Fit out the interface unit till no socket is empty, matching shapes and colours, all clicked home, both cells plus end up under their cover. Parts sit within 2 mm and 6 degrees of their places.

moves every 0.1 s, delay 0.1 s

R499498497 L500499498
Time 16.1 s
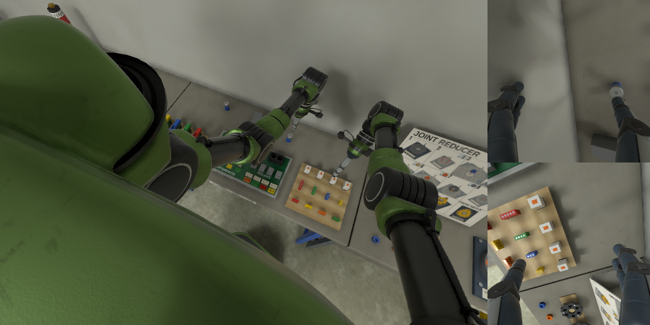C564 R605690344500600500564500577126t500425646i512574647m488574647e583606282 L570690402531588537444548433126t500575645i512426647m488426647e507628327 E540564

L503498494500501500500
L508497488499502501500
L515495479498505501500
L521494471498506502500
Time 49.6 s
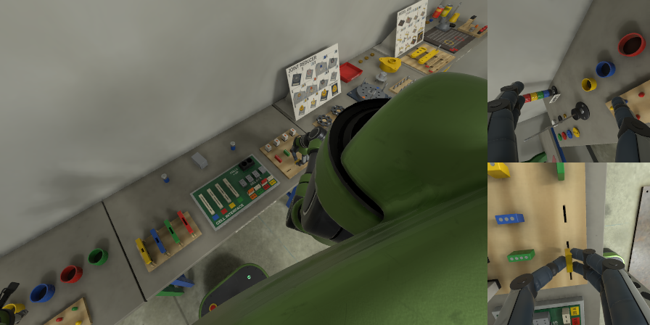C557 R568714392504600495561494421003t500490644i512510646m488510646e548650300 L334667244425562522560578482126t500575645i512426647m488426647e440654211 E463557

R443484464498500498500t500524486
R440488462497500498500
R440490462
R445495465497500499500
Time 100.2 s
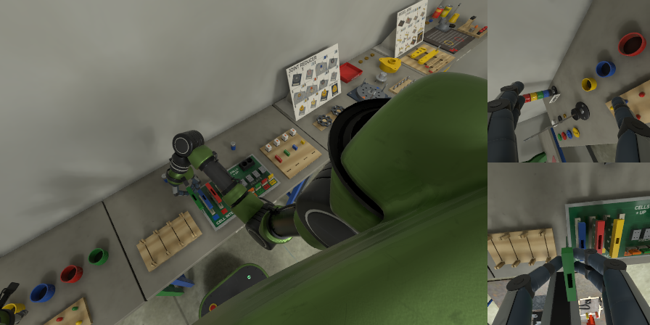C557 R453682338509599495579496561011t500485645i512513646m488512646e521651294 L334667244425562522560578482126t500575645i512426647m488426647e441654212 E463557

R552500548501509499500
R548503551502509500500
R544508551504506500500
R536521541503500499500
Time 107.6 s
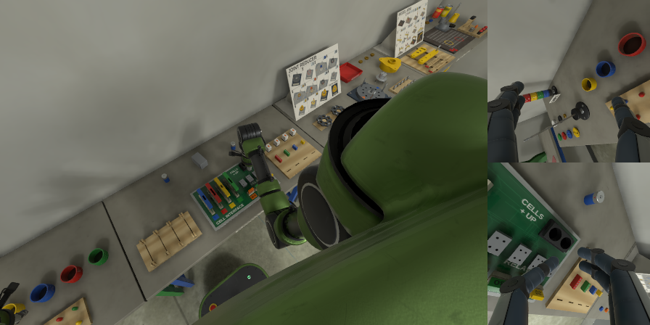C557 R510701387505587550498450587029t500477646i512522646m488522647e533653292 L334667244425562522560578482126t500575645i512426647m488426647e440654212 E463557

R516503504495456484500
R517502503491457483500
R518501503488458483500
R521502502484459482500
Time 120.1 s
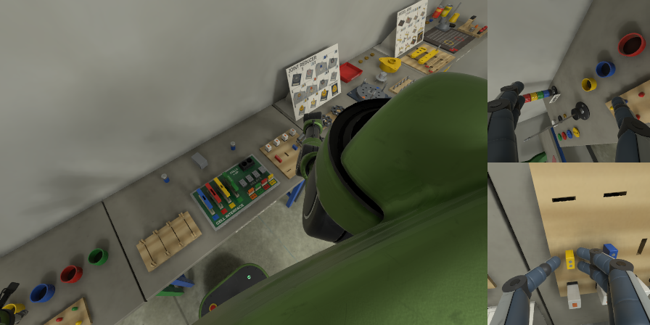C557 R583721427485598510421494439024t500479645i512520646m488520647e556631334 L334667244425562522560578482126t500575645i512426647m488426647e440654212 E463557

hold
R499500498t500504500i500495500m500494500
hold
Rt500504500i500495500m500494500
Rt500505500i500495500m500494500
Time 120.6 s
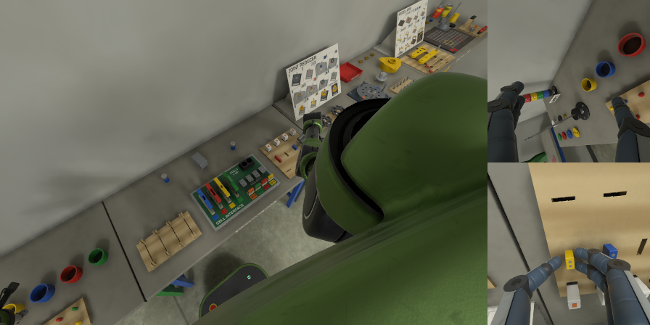C557 R583721427485598510421494439017t500482645i512516647m488515647e556631334 L334667244425562522560578482126t500575645i512426647m488426647e440654212 E463557

Ri500495500m500494500
Rt500504500i500495500m500494499
Rt500499500i500495500m500499499
R500498499t500501500i500499500m500498499
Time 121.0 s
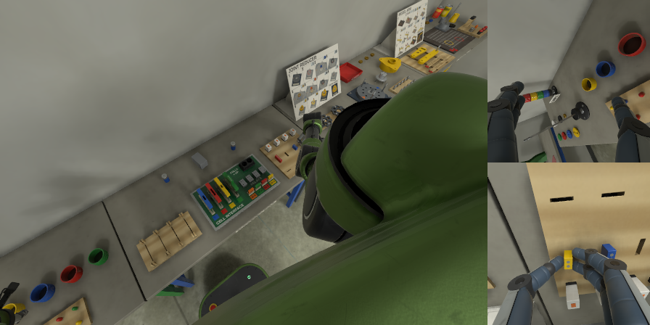C557 R583721427485598510421494439010t500485646i512513647m488511647e556631334 L334667244425562522560578482126t500575645i512426647m488426647e440654212 E463557

R500490498t500512495i500492496m500490496
R497479496t500523489i500484493m500482492
R486469488t500528483i500479489m500477488
R472466478t500527485m500477488
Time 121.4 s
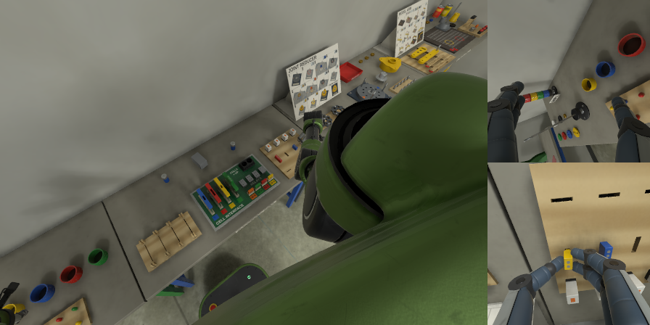C557 R583718426485598510421494439006t500487645i512511646m488510647e555633332 L334667244425562522560578482126t500575645i512426647m488426647e440654211 E463557

R458469468t500525486m500476488
R448474462i500479490
R443479458499500501500
R442483457
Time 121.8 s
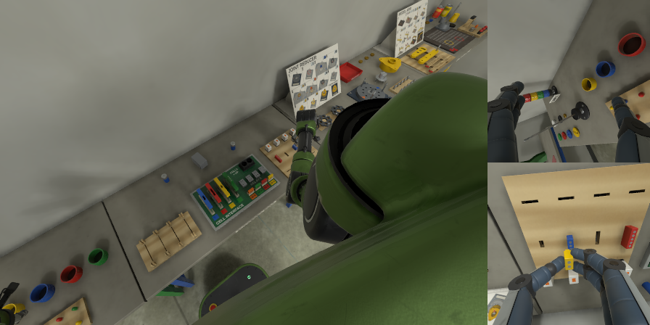C557 R570708417485598511421495439006t500488644i512511646m488510647e548643318 L334667244425562522560578482126t500575645i512426647m488426647e440654212 E463557

R442484457
R443485457499499501500
R443485457499499502500
R443485457
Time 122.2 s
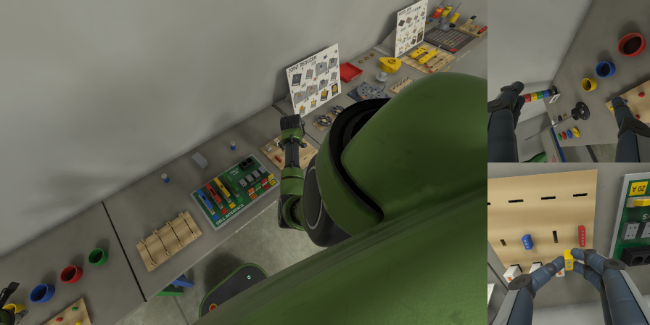C557 R551703404484598510421494439006t500488644i512511646m488510647e541650303 L334667244425562522560578482126t500575645i512426647m488426647e440654212 E463557

R443485457
R442485458
R443486458499500501500
R442486458498500502500
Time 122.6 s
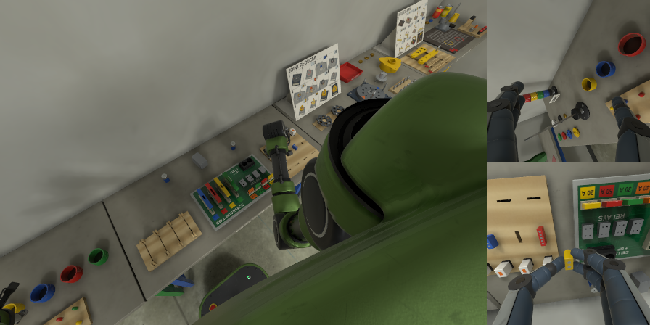C557 R533698391483598510422493438006t500488644i512511646m488510647e538653291 L334667244425562522560578482126t500575645i512426647m488426647e440654212 E463557

R443486458
R443486457
R444486457499499502500
R443486457
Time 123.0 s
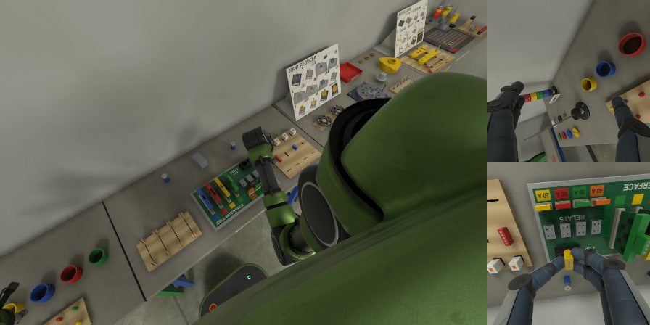C557 R515694378482598509422492438006t500488644i512511646m488510647e537654282 L334667244425562522560578482126t500575645i512426647m488426647e440654212 E463557

R443486458
R442487458
R443492458498500501500
R445498460
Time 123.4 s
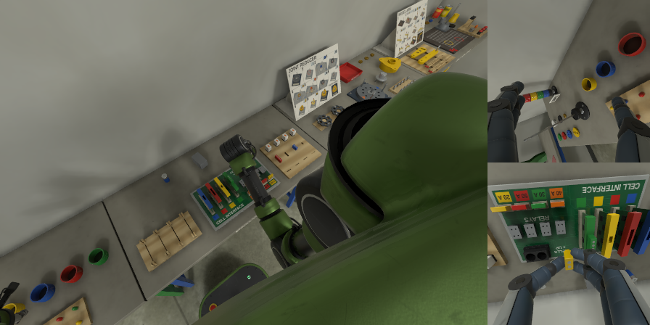C557 R496689364481598509422491438006t500488644i512511646m488510647e537654278 L334667244425562522560578482126t500575645i512426647m488426647e440654212 E463557

R452508465
R461517471
R474522480
R486522488
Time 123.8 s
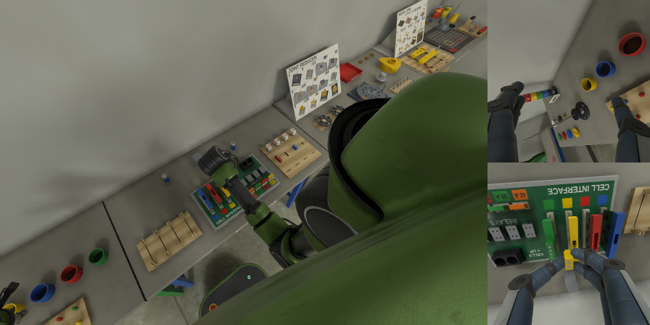C557 R481692354481598508422490438006t500488644i512511646m488510647e536654278 L334667244425562522560578482126t500575645i512426647m488426647e441654212 E463557

R495515495t500524487m500475487
R499508498
hold
R500501500500499501500
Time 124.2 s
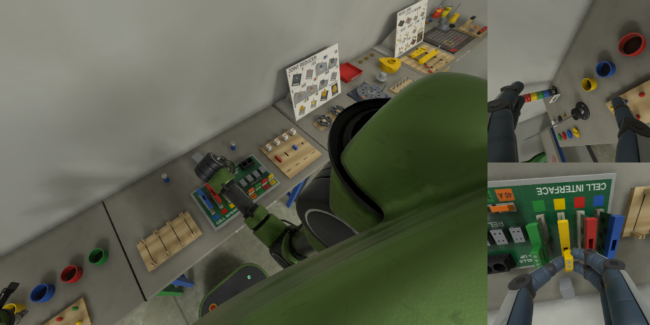C557 R478697352481598507422489438006t500488644i512511646m488510647e537654277 L334667244425562522560578482126t500575645i512426647m488426647e441654212 E463557

hold
R501500499
hold
R502500500500500499500
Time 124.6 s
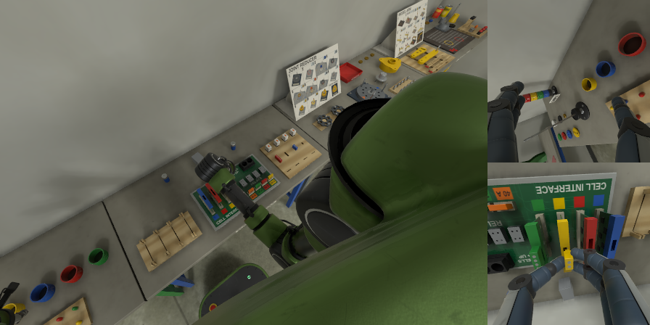C557 R478697352480598507423489438006t500488644i512511646m488510647e537654277 L334667244425562522560578482126t500575645i512426647m488426647e441654212 E463557

R502501501501499498500
R502502501501499497500
hold
hold
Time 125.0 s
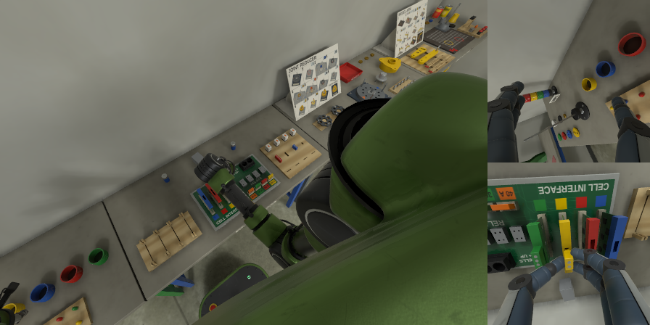C557 R479698352482598507423491437006t500488644i512511646m488510647e537654277 L334667244425562522560578482126t500575645i512426647m488426647e441654212 E463557

hold
hold
hold
R501500500
hold
hold
R501500500
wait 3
R500502499
R500505499
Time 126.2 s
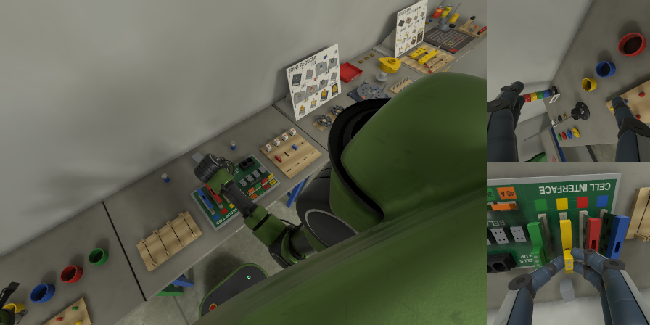C557 R479698352483598508423491437006t500488644i512511646m488510647e536654278 L334667244425562522560578482126t500575645i512426647m488426647e441654212 E463557

hold
Rt500523488i500478489m500474486
hold
hold
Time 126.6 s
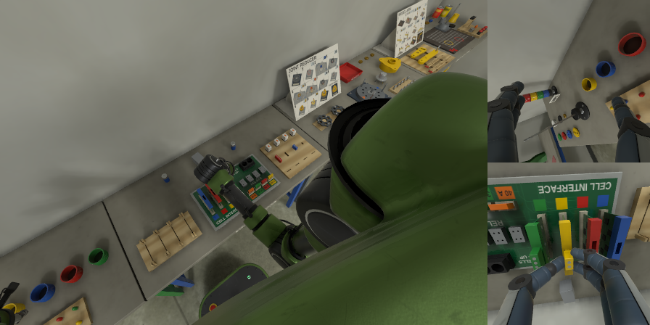C557 R478699352483598508423491437006t500488644i512511646m488510647e536654278 L334667244425562522560578482126t500575645i512426647m488426647e441654212 E463557

hold
R501504500
R502507500
R502510500
R502511500
R501510499
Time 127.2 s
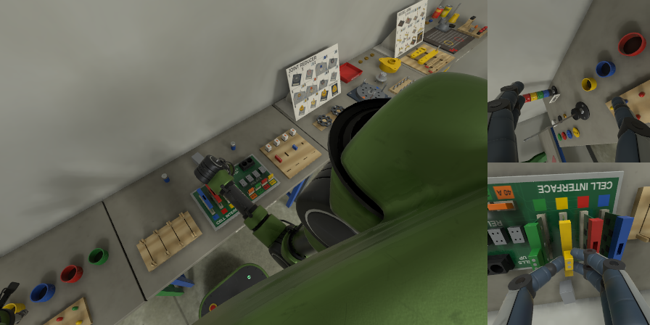C557 R478700353483598508423491437006t500488644i512511646m488510647e536654278 L334667244425562522560578482126t500575645i512426647m488426647e441654212 E463557

R501506499
R501502499
R502499499
R502498500
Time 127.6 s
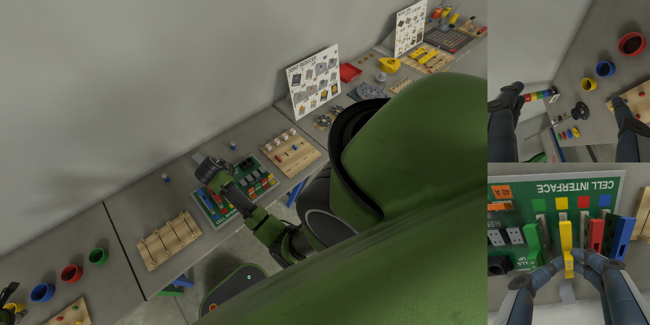C557 R478701353483598508423492437005t500488644i512511646m488510646e536654278 L334668244425562522560578482126t500575645i512426647m488426647e440654213 E463557

hold
hold
hold
hold
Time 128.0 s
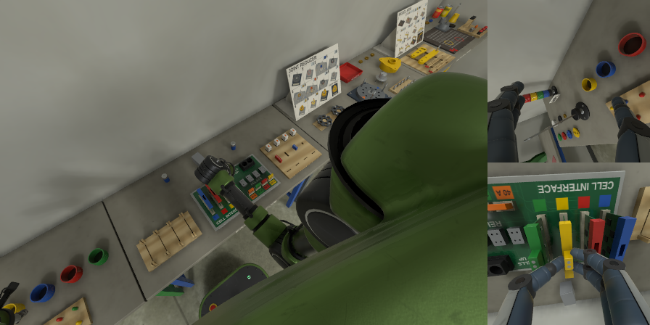C557 R479701352483598507423491437006t500488644i512511646m488510647e537654277 L334667244425562522560578482126t500575645i512426647m488426647e441654212 E463557

hold
Rt500512495i500489495m500486494
Rt500499500i500499500m500499500
Rt500499500i500501500m500501500
R501499499t500498500i500503500m500503500
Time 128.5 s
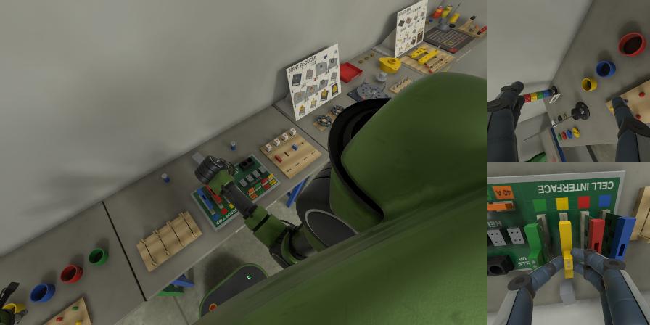C557 R479701352483598508423491437008t500486644i512511646m488510647e537654277 L334667244425562522560578482126t500575645i512426647m488426647e441654212 E463557

Rt500498500i500504500m500504500
R501497499t500494500i500506500m500509500
R501487499t500494500
R503476501t500496500i500504500m500505499
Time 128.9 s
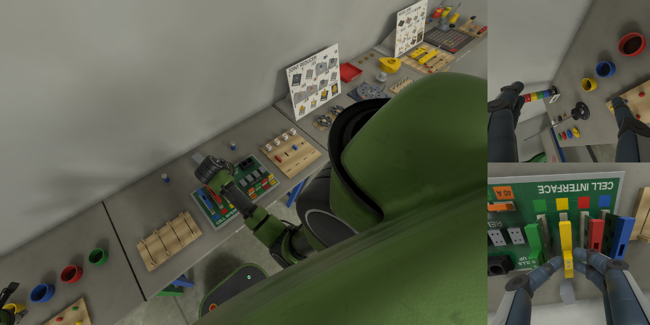C557 R479701352483598508423491437016t500483645i512516646m488515647e537654277 L334667244425562522560578482126t500575645i512426647m488426647e441654212 E463557

R516472510
R531474521t500500501
R546484531
R555494537501501499500
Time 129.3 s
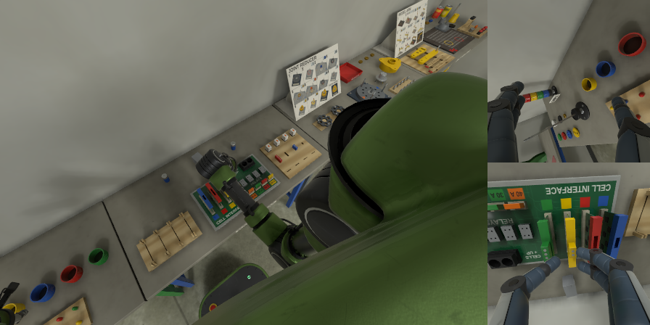C557 R482693355483598508423491437024t500479645i512519646m488520646e537654278 L334667244425562522560578482126t500575645i512426647m488426647e441654212 E463557

R558505539
R559513540
R558518539
R559521539502501499500
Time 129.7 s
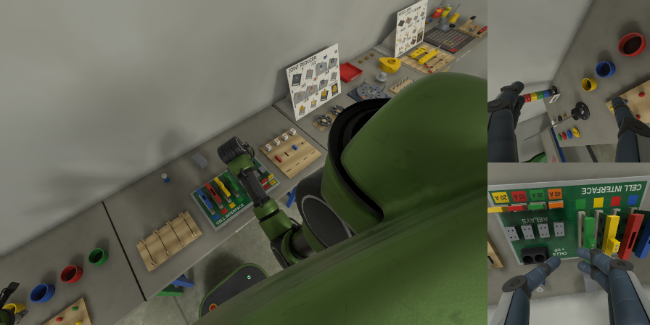C557 R500693367483598508423492437024t500479646i512520646m488520646e537654278 L334667244425562522560578482126t500575645i512426647m488426647e440654212 E463557

R558522538
R558523538
R558522538
R558523539501501499500
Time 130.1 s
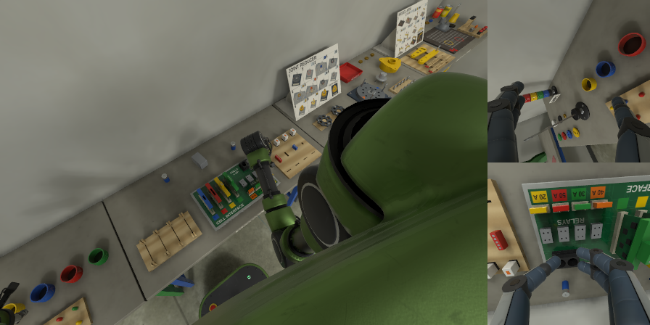C557 R518700379484598509422492438024t500479646i512520646m488520646e537654281 L334667244425562522560578482126t500575645i512426647m488426647e440654212 E463557

R557523538
R556524537502501499500
R551527533
R543529528
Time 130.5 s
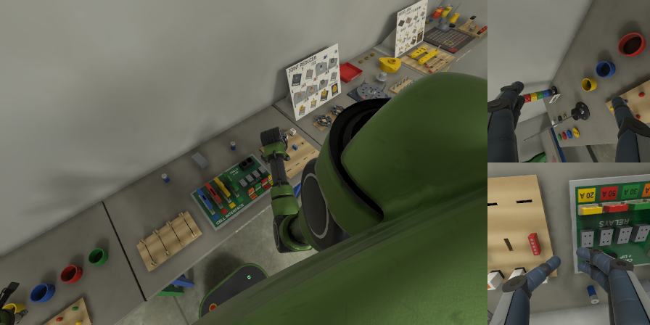C557 R536707392484598509422493438024t500479646i512520646m488520646e538653290 L334667244425562522560578482126t500575645i512426647m488426647e440654212 E463557

R528532519
R514531510
R505524503
R501514500
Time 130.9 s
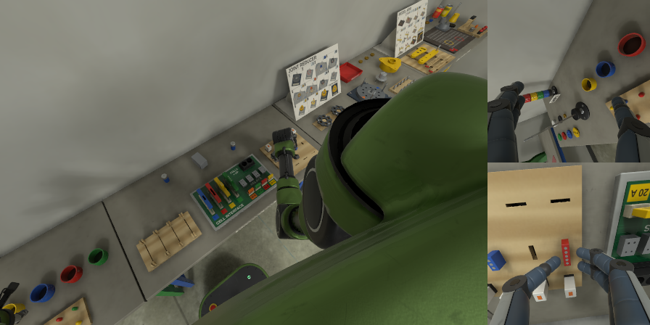C557 R547717399484598510422494438024t500479646i512520646m488520646e539652297 L334667244425562522560578482126t500575645i512426647m488426647e440654212 E463557

hold
hold
hold
R500500500t500505500i500497501m500497501
